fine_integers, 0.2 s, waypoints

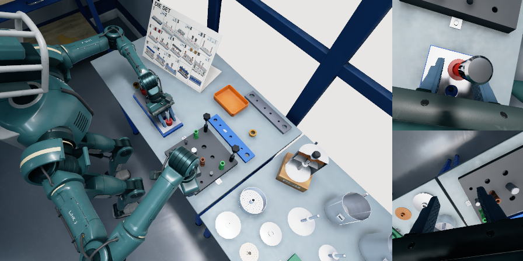R 401 -398 1056, 0 0 -100, 0 100 0, 62. L 440 -56 899, 15 -50 -85, -96 -29 0, 43. Base. Camera 349 -600 1808, 18 44 -88, 93 -38 1
40095,-39829,105588,-8,31381,2,6152,43973,-5627,89870,22011,-16381,6247,4286,0,0,0

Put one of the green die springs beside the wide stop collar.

40098,-39822,105591,-11,31380,0,6152,43979,-5623,89880,22023,-16396,6234,4286,-3,3,0
